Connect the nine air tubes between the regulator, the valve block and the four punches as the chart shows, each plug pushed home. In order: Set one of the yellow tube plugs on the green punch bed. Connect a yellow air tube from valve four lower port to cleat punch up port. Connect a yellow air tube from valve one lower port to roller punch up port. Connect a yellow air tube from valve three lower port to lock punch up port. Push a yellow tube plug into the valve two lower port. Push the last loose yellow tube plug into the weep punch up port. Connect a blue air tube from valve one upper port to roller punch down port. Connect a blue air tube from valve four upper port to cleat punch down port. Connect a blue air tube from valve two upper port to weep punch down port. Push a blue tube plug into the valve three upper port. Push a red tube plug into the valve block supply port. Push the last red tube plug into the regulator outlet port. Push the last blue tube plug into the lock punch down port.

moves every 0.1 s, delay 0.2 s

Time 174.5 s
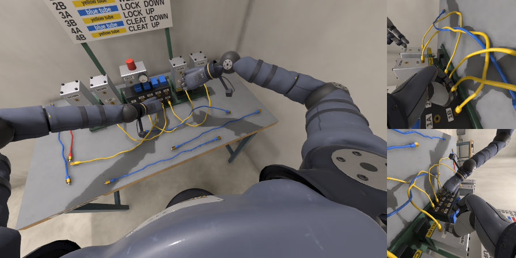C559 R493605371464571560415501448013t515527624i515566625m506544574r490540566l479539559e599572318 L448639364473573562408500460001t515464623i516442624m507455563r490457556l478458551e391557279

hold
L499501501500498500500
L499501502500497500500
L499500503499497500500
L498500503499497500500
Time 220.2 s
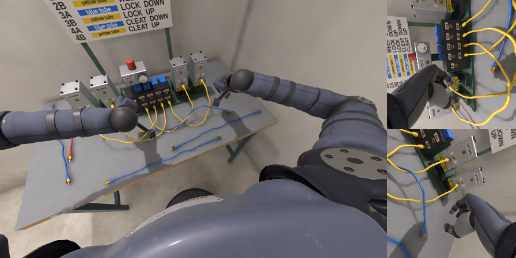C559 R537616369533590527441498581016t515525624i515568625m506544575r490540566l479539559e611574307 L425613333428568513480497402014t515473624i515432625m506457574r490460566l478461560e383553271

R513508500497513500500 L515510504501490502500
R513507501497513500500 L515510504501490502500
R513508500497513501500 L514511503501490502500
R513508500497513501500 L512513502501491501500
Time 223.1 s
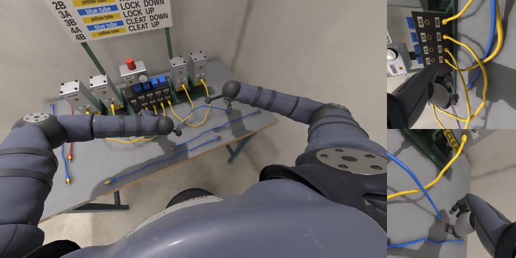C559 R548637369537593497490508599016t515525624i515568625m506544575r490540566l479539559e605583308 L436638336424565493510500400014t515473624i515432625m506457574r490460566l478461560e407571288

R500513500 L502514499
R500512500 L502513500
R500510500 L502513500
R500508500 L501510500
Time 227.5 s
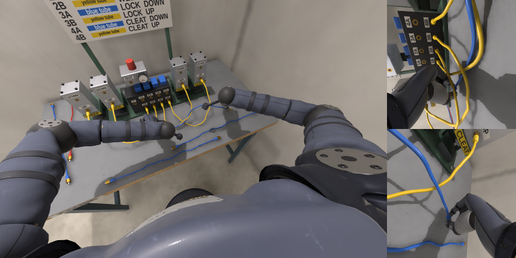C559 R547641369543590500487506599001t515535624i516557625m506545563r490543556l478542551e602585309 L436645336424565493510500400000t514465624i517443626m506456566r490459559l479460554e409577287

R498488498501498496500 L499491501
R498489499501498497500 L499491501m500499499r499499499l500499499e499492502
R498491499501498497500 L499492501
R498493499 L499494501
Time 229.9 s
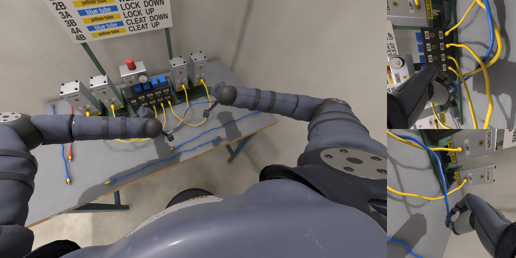C559 R536623369549580533445499583001t516535624i516557625m506545562r490543556l478542551e604580311 L434634341426566514482500402001t514466625i516444626m507455563r490457556l478458551e398566283

R493492499502490498500 L500496502499507499500
R493492499502490499500 L500496502499507499500
R493492499502490499500 L500496503500507499500
R493492499502490498500 L500496503500507499500
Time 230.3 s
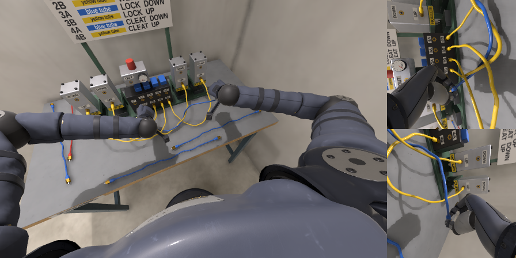C559 R533619368546578543433499574001t516535624i516557625m506545562r490543556l478542551e605577311 L434633342429567521471500404001t514466625i516444626m507455563r490457556l478458551e395562282

R493492499502489498500 L499496502500507499500t501487496
R492492499501489498500 L499496502500507499500
R492492499501490498500 L500496502500507499500
R492493500502490499500t501514495i502486494 L500497503500507500500
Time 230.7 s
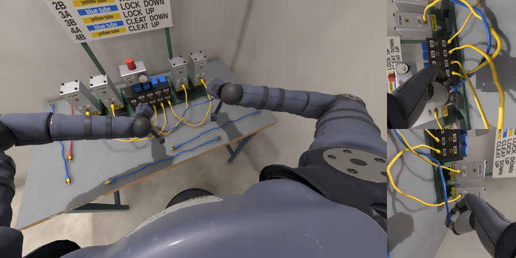C559 R529616368540575552422499562001t516535624i516557625m506545562r490543556l478542551e607575310 L434631344433568529461500408001t513466624i516444626m507455563r490457556l478458551e392559279

R493493500502490499500t500509498i501491497 L499497503500507500500
R493493499502490498500 L500497503500507499500
R492493499502490498500 L500497502499507499500
R491494500501490499500 L501497502499507499500
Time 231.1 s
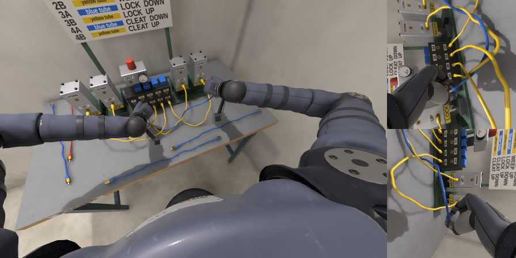C559 R526613368534573559414499551002t516535624i516557625m506545562r490543556l478542551e609573309 L434630345436568535452500412001t513465624i516444626m507455563r490457556l478458551e389557277

R490494500501489500500 L501497503500507499500e495492496
R489494501500489500500 L502498503500507499500
R488494502500490500500t500508497i501492497e499493503 L502498502499507499500
R487494503500490500500 L501497502499507499500
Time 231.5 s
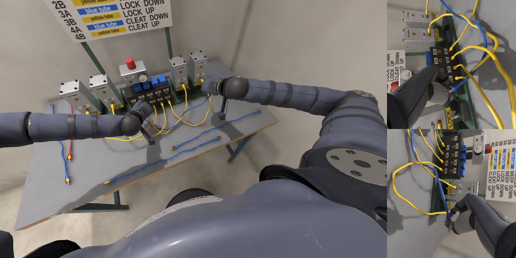C559 R522610369526571565407500537002t516534624i516558625m506545562r490543556l478542551e610571309 L435628347441569541443500418001t513465624i516444626m507455563r490457556l478458551e387554275

R487496503499489500500 L500498502500507499500
R487496503499489500500t500509497i501491497 L501498502500507500500
R487495503500490500500 L502498503499507500500
R487495502500490500500t500510497 L502498503499507499500
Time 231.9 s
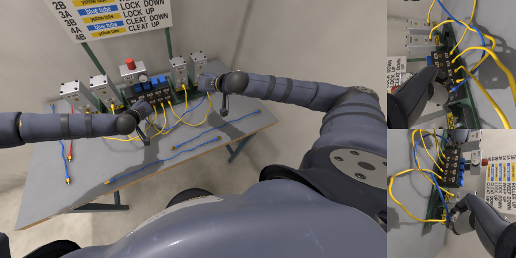C559 R515608370514572568402501520002t516534624i516557625m506545562r490543556l478542551e609569311 L436628348447570547434500425001t513465624i516444626m507455563r490457556l478458551e385553273

R488496502499490501500 L501498503499507499500
R487495502499489501500 L501498503499507499500
R487495502500489500500 L501499502500507499500
R487495502500490500500 L501499502500507499500
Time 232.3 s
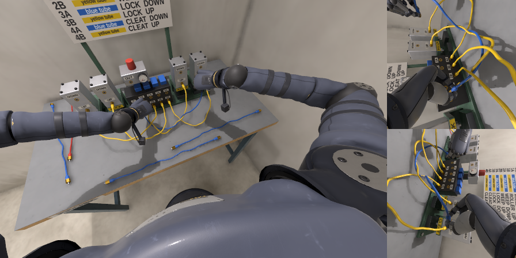C559 R509606371503572569400500504002t516534624i516558625m506545562r490543556l478542551e607568312 L437627349452571552426500433001t513465624i516444626m507455563r490457556l478458551e383551271

R486495502499490500500 L501498503499507500500
R486495502499489500500 L500498504499507500500
R487496503500489500500 L501498504499507499500
R487496503500490500500 L500499503500507499500
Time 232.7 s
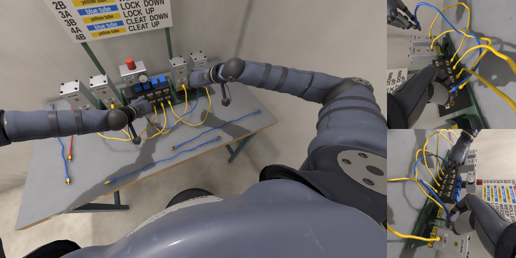C559 R502603372492573568401500488002t515534624i516558625m506545562r490543556l478542551e605566315 L438626351459572556419499441001t513465624i516444626m507455563r490457556l478458551e382549270

R487495503499490500500 L500499503500507499500
R487496503499490500500 L500499503499507499500
R486496504500490500500 L501498504499507499500
R487497506500490500500 L501498504499507500500
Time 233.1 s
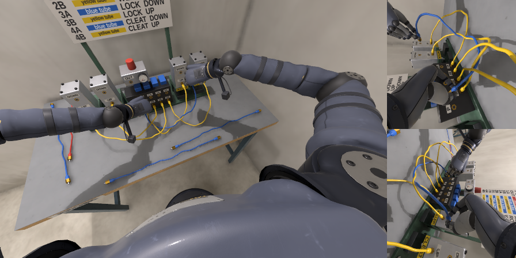C559 R496602373481573566404500472002t515534624i516558625m506545562r490543556l478542551e601564318 L438626353466573560413500450001t513465624i516444626m507455563r490457556l478458551e381548269

R488497508500492500500 L500499505500506500500
R489500513500495500500t501511497i502490497 L499501508500504499500
R490502517 L498502511
R493503516 L498502511
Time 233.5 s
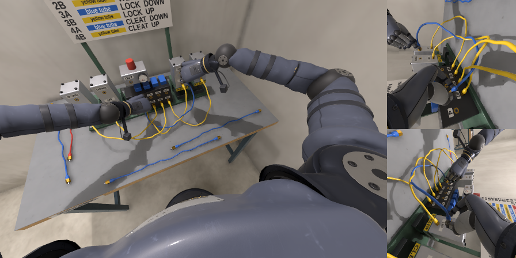C559 R490600376473573563408500460002t515534624i516558625m506545562r490543556l478542551e596564322 L438626355472573562409500459001t513465624i516444626m507455563r490457556l478458551e381546269

R496502511i501489496 L498502509
R498501505 L499501505
R499500501
Re501496500
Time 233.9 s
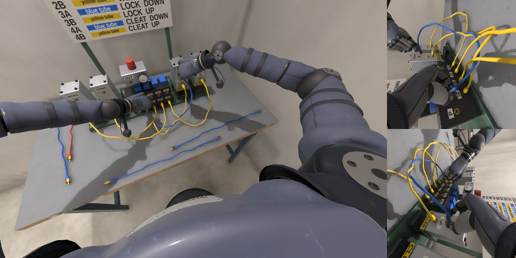C559 R488602382473573562409500459002t515535624i516558625m506545562r490543556l478542551e591565324 L438627359473573562409501459001t513465624i516444626m507455563r490457556l478458551e383546271

hold
hold
R500499500 L500499501499500500500
R500498501501500501500 L499499502498499499500
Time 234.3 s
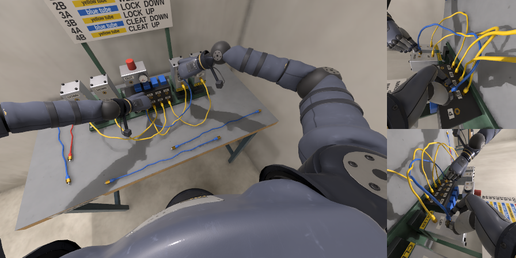C559 R487602382473573562409500459002t515535624i516557625m506545562r490543556l478542551e590565325 L438627359473573562409501459001t513465624i516444626m507455563r490457556l478458551e383546271

R500498501502500501500 L499498503496498499500t502485496i502513496
R500499501502499501500 L499497503495497498500t502486496i502512496
R500498501503499501500 L499497503495497497500t502485495i502514495
R500498501503499501500 L498498503494497497500t502487496i503513495
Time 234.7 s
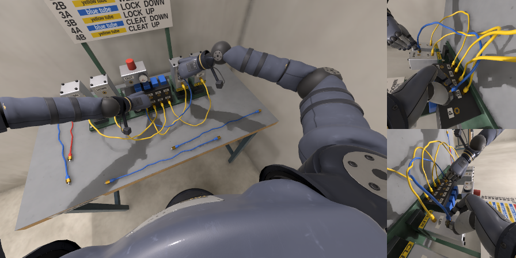C559 R487601383472572563409500459002t515535624i516557625m506545562r490543556l478542551e591565325 L437627360473576559409500458001t513465624i516444626m507455563r490457556l478458551e385544273

R500499501503499501500 L499497503494497498500
R500499502502500502500 L499497503495497498500t502485495i503515495
R500499501502500501500 L499498503496497498500t502486495i501514495
R500499500 L499498502t501487496i500513496
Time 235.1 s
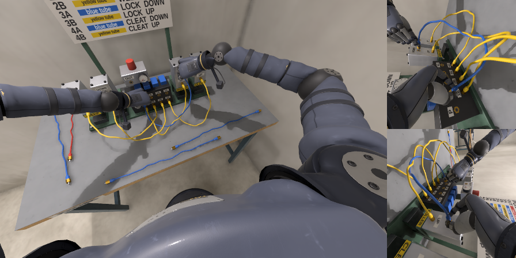C559 R487600383469568566409500458002t515535624i516557625m506545562r490543556l478542551e591566324 L437626361473582551412500453000t513465625i518444626m507455563r490457556l478458551e389537276

R500499500501499500500 L500499501499499499500t502488496
hold
hold
hold
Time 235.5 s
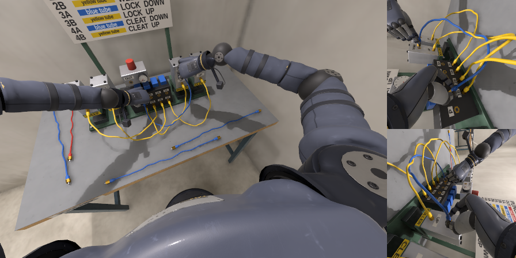C559 R487600384468567567410501457002t515535624i516557625m506545562r490543556l478542551e592566324 L437625362474584548413501451001t513465624i516443627m507455563r490457556l478458551e391534278

L499501500
R500500500 L498502500
R499500501 L498502501
L499502501
R499500500 L500501501
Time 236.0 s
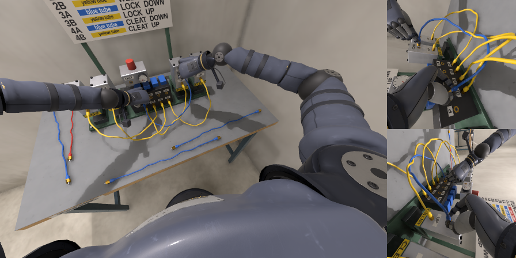C559 R487600384468567567410501457002t515535624i516557625m506545562r490543556l478542551e592566324 L436626362474584548413501451001t513465624i516444627m507455563r490457556l478458551e391535278

hold
hold
hold
hold
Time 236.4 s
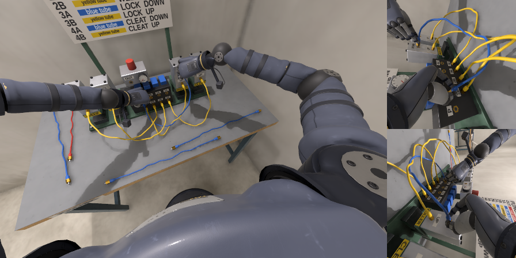C559 R487600384468567567410501457002t515535624i516557625m506545562r490543556l478542551e591566324 L436626362474584548413501451001t513465624i516444627m507455563r490457556l478458551e391535278

hold
R500500500
Lt502486496
R500501500 Lt502484495i503515494
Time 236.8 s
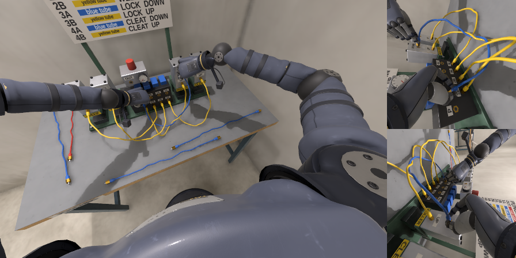C559 R487600384468567567410501457002t515535624i516557625m506545562r490543556l478542551e591566324 L436626362474584548413501451001t513465624i516444627m507455563r490457556l478458551e391535278

R501502500 L501499501
L500499502i503516494
R500500501 Li502515494
R499500502 L500499502t502482494i502517494
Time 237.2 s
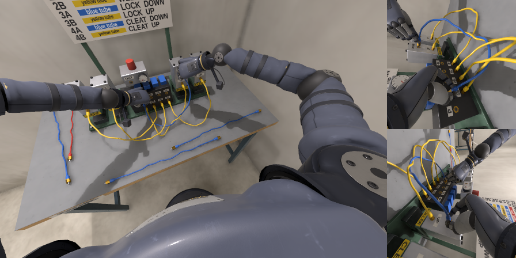C559 R487601384468567567410501457002t515535624i516557625m506545562r490543556l478542551e591566324 L436626362474584548413501451001t513465625i517444626m507455563r490457556l478458551e392535278

R499500502 Lt502479493i502520492
R499499503 L499499503t503476491i503522490
R499499504 L499498503t503474489i503525488
R499500504t502512496 L499497504t503471487i503527486
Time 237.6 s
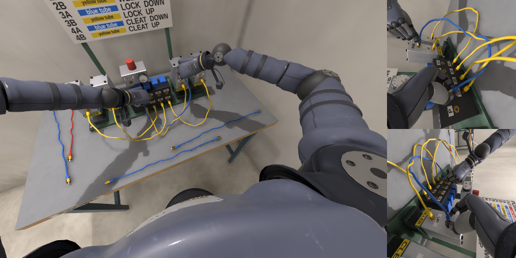C559 R487601385468567567410501457002t515535624i516557625m506545562r490543556l478542551e591567325 L436626363474584548413501451000t514465625i518444627m507455563r490457556l478458551e392535278

R499500504t501515495i502487495 L497498505t504470486i505529485
R499500505t502517494i503485494 L496499505
R499501506t501519493i503482493 L496499505500500501500
Rt502522491i504480491 L495499505
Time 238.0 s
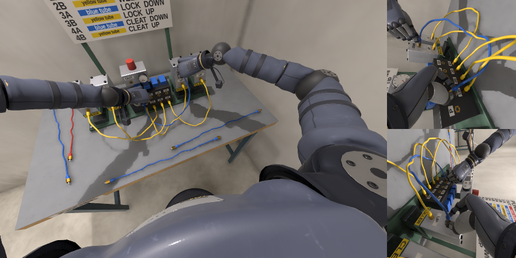C558 R486600386468567567410500457001t516535624i516557625m506545562r490543556l478542551e590567325 L436626364474584547413501451000t514465624i517445626m507455563r490457556l478458551e393534279

Rt501524490i504478490 L496499505
L496499505
Ri504477490
Ri504478490 Lt504469486i506530485
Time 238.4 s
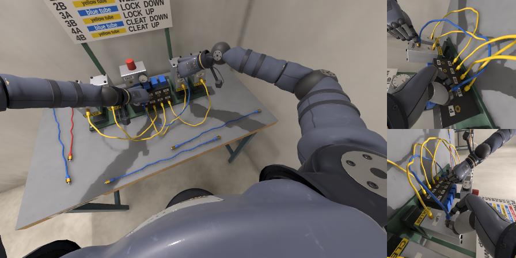C558 R486600386468567567410500457001t517536624i516557625m506545562r490543556l478542551e589567326 L435626364474584547413500451000t514465624i516445626m507455563r490457556l478458551e393533280

R499501505 Lt504466483i506533482
R498502506t501522491 L497498506t504465483
R497501507 L496498507
R497501508t500521492i502479491 L495498508
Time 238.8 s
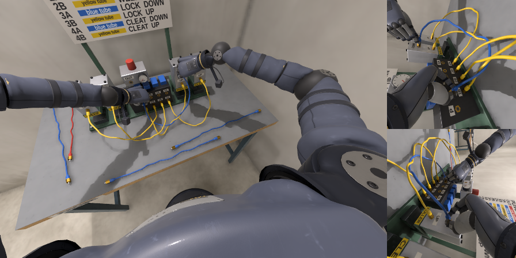C558 R486600386468567567410500457000t517536624i518557625m506545562r490543556l478542551e589567326 L435626364474584547413500451000t514464624i516445626m507455563r490457556l478458551e393533280

R497501509
hold
hold
R496502508 L494500509
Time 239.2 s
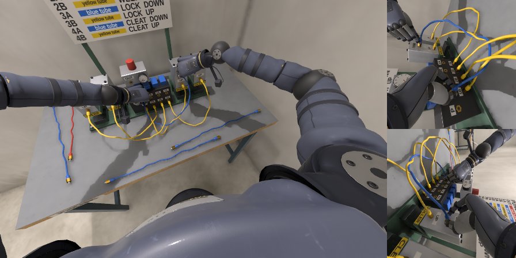C558 R486600388468567567410500457001t518536624i521557626m506545562r490543556l478542551e588567327 L435625365474584547413500451000t514464624i517445626m507455563r490457556l478458551e394533281

R496501509 L493500510t504464482i506534481
R496501511 L492501511
R495502513 L491501512
Rt500520492
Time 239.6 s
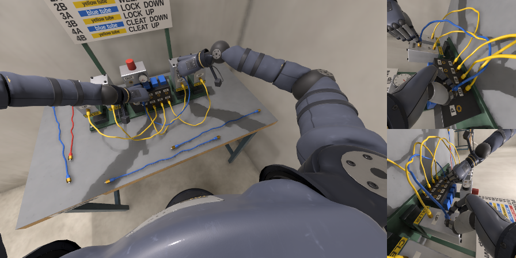C558 R485600388468567567410500457000t518536624i521557626m506545562r490543556l478542551e587567327 L435625365474584547413500451000t514464624i517445626m507455563r490457556l478458551e394533281

hold
L493501509
Rt499521492i499478490
hold
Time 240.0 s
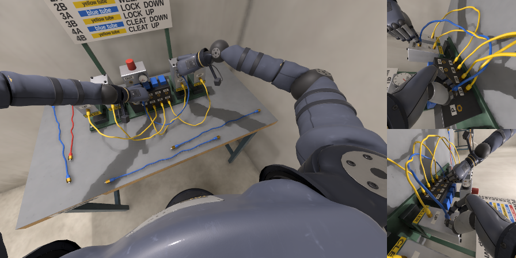C558 R485600389468567567410500457000t519536624i521557626m506545562r490543556l478542551e587567328 L434625366474584547412500452000t514464624i517445626m507455563r490457556l478458551e394533282

R497503511 L492501510
R496502514 L491501511
R496502516 L490501512
hold
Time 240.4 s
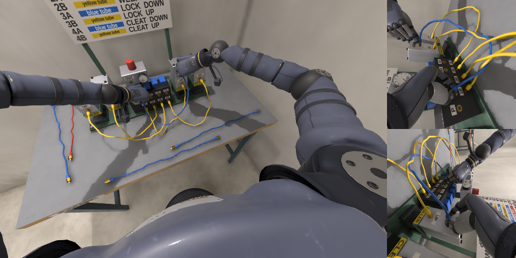C558 R485600389468568567410501456000t517536624i516557625m506545562r490543556l478542551e586567328 L434625366474584547412500452000t514464624i517445626m507455563r490457556l478458551e394533282

R496503517 L490502512t505465483i507535480
hold
R496503516501502501500
hold
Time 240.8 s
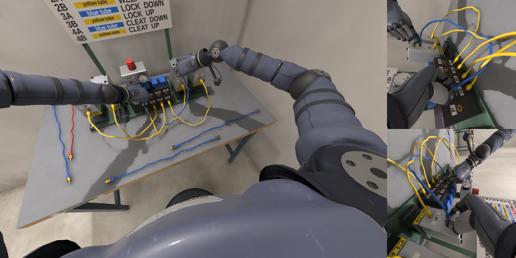C558 R484600390468568566410500456000t518536624i516557625m506545562r490543556l478542551e585568329 L434625367474584547412500452000t515464624i517445626m507455563r490457556l478458551e395533283

hold
L489502513
L489502514
L488503515
L487503516
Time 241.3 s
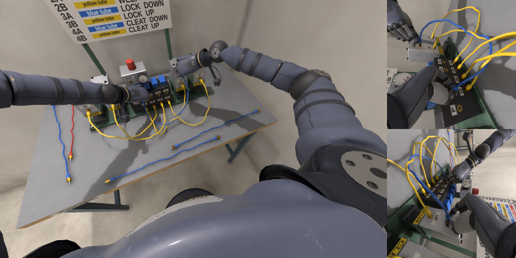C558 R484600390468568566410500457000t518536624i516557625m506545562r490543556l478542551e585568329 L434625367474585547412500452000t515464624i517445626m507455563r490457556l478458551e395533283

hold
hold
R496503514 L489503513
R497502512 L491502510
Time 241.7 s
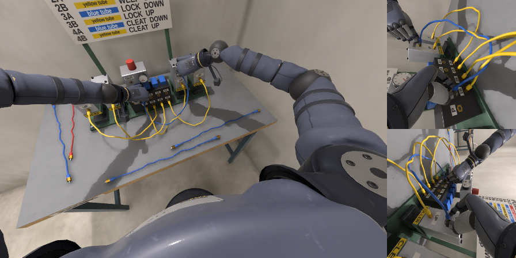C558 R484600390468568566410500457000t518536624i516557625m506545562r490543556l478542551e585568329 L434625368475585547412500452000t515465624i517445626m507455563r490457556l478458551e395533284

R497503509 L493501508
R498503507 L494501505
R499502505 L496500503
R499501503 L497500501
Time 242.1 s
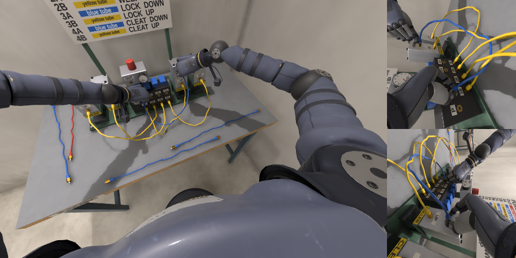C558 R485600389468567567410500457001t517536624i516557625m506545562r490543556l478542551e587567327 L434625366474584547412500452000t515465624i517445626m507455563r490457556l478458551e395533282

R499501501 L498500500
R500501499t501520492i504479491 L499500499
R500502498 L499499497
R501502497 L500499496
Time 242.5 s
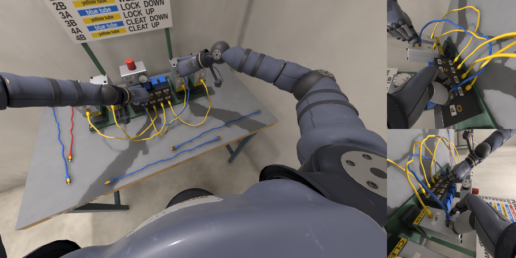C559 R486600387468567567410500457001t517536624i516557625m506545562r490543556l478542551e589567325 L435625364474584547413500451000t514464624i516445626m507455563r490457556l478458551e394533280

R501501497
hold
hold
Lt508465483
